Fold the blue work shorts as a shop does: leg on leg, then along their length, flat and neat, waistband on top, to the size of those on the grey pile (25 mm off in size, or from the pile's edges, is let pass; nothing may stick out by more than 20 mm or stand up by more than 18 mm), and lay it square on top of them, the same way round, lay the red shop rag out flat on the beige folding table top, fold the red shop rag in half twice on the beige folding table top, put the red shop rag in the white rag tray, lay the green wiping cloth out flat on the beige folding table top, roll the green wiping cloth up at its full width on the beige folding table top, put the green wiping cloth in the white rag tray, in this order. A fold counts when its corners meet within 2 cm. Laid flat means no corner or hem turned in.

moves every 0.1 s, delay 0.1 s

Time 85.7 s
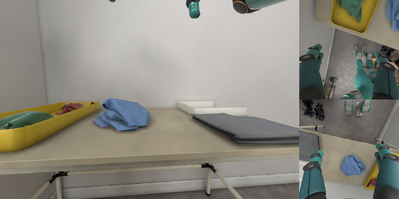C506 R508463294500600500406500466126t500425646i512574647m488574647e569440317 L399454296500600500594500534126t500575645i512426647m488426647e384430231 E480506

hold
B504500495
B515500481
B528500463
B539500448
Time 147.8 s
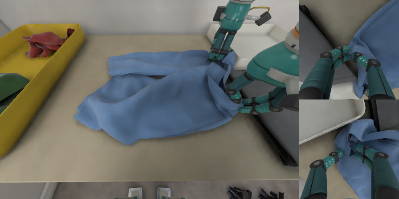C554 R561552340500600500469500405029t500476646i512523647m488523647e601466283 L559551286513599505414509550000t500508645i512496645m488498646e487456281 E500554

hold
Rt500505500i500495500m500495500
hold
Rt500505500i500495500m500495500
Rt500505500i500495500m500495500
Rt500505500i500495500m500495500
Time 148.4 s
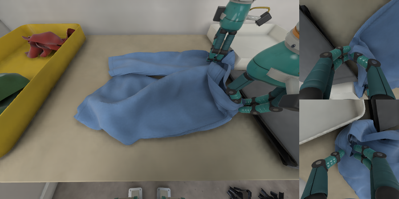C554 R561552340500600500469500405021t500481646i512518647m488519647e601466283 L559551286513599505414509550000t500508645i512496645m488498646e487456281 E500554

R500500500500500501500t500505500i500495500m500495500
Rt500506500i500495500m500495500
Rt500506500i500495500m500495500
Rt500506500i500495500m500495500
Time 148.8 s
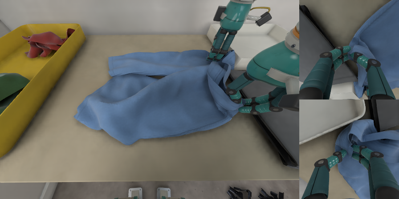C554 R561552340499600500469500405010t500486646i512513647m488514647e601466283 L559551286513599505414509550000t500508645i512496645m488498646e487456281 E500554

Rt500506500i500494500m500494500
Rt500506500i500494500m500494500
Rt500506500i500494500m500494500
Rt500507499i500494499m500493499
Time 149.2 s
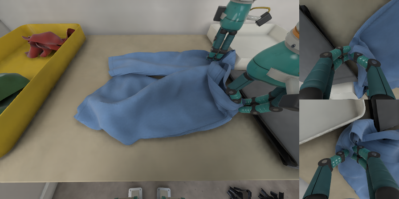C554 R561552340499600500469500405000t500492646i512508647m488508647e601466283 L559551286513599505414509550000t500508645i512496645m488498646e487456281 E500554

Ri500492499m500493499
R500496500500502500500t500513494i500490496m500490496 L500498499
R500491501500505500500t500523487i500481491m500482491 L499496498
R499485502500508499500t500533478i500474485m500474485e500489502 L499493497
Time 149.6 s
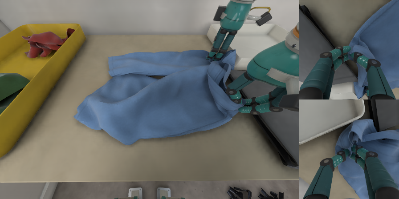C554 R561551340499600500468500405000t500493647i512506649m488506648e601465283 L559551286513599505414509550000t500508645i512496645m488498646e487456281 E500554

R498482504500511499500i500474485 L498491497
R498480504500513500500 L497489497
R499479504500514500500 L498488496499500500500
R499483504500514500500 L498489495
